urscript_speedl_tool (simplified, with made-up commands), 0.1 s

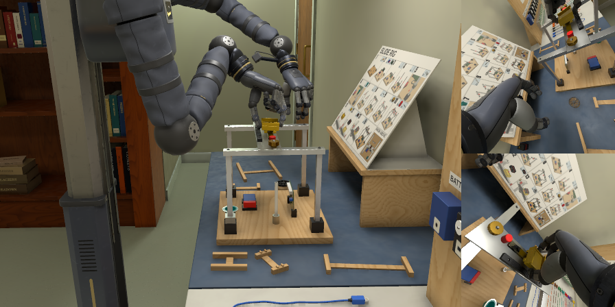R 95 275 1112, 6 93 -35, 100 -7 0, 25, tips 16 19 124, 15 72 125, 6 45 63, -10 43 56, -22 42 51. L 192 310 1373, 0 100 0, -44 0 90, 52, tips 15 -13 125, 24 -80 126, 6 -80 125, -10 -40 66, -21 -40 59. Base. Camera 1362, -1 30 95, 100 2 0

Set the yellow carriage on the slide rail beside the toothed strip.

right: speedl(in_tool([0.001, -0.010, 0.014, -0.09, -0.04, 0.04]), a=5)
right: rq_move(229)
right: set_thumb([0.000, 0.000, 0.000])
right: set_index([0.000, 0.000, 0.000])
right: set_middle([0.000, 0.000, 0.000])
right: set_ring([0.000, 0.000, 0.000])
right: set_little([0.000, 0.000, 0.000])
left: speedl(in_tool([0.000, 0.000, 0.000, 0.00, 0.00, 0.00]), a=5)
left: rq_move(117)
left: set_thumb([0.000, 0.000, 0.000])
left: set_index([0.000, 0.000, 0.000])
left: set_middle([0.000, 0.000, 0.000])
left: set_ring([0.000, 0.000, 0.000])
left: set_little([0.000, 0.000, 0.000])
set_base([0.000, 0.000, 0.00])
